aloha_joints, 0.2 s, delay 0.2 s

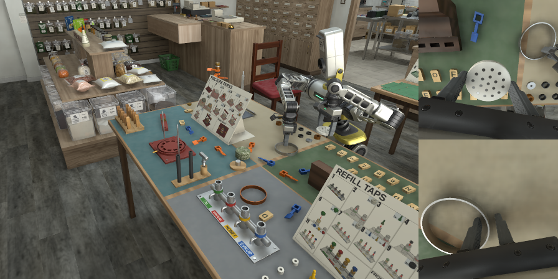R joints 109 -22 -108 56 -61 80 -81, 408 175 15, 0 0 -100, -44 -90 0, 26. L joints 149 74 -117 104 -67 115 -149, 339 382 185, 0 0 -100, -2 -100 0, 79. Torso joints 229. Base. Camera 1209 1438 817, -25 -84 -48, -96 28 0
[2.604, 1.287, -2.048, 1.822, -1.168, 2.003, -2.605, 0.72, 1.897, -0.387, -1.883, 0.976, -1.072, 1.402, -1.418, 0.24, 0.229, 0.000, 0.000, 0.000]

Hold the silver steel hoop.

[2.604, 1.286, -2.048, 1.821, -1.168, 2.003, -2.605, 0.62, 1.896, -0.388, -1.883, 0.973, -1.073, 1.402, -1.419, 0.00, 0.229, 0.000, 0.000, 0.000]
